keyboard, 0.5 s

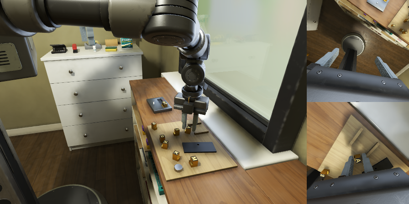R 126 390 567, 0 100 0, 90 0 -44, 26. L -248 101 721, 0 100 0, 50 0 -87, 110. Camera 424, -1 45 89, 100 2 0

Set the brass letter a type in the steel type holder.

R> r4 x17
